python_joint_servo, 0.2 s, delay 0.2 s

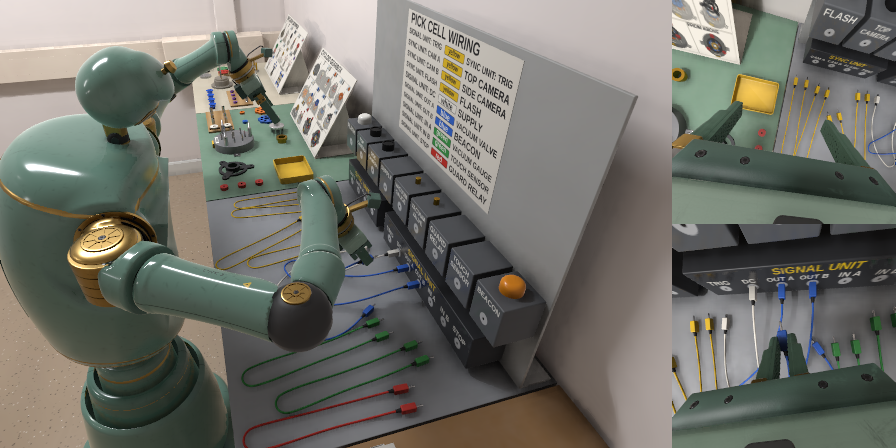R joints 104 42 -90 118 91 -93 95, 555 -140 111, 49 10 -87, 19 -98 0, 12. L joints 97 84 -50 126 128 -117 80, 454 381 255, 50 0 -87, 0 -100 0, 110. Torso joints 227. Camera 281 -844 742, 23 78 -58, 96 -29 0
right.servo_j([1.817, 0.741, -1.570, 2.056, 1.592, -1.621, 1.659])
right.gripper.move(0.012)
left.servo_j([1.687, 1.461, -0.876, 2.206, 2.240, -2.039, 1.401])
left.gripper.move(0.110)
torso.move(0.227)

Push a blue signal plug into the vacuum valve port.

right.servo_j([1.942, 0.609, -1.551, 1.783, 1.755, -1.728, 1.708])
right.gripper.move(0.000)
left.servo_j([1.688, 1.460, -0.876, 2.206, 2.242, -2.040, 1.403])
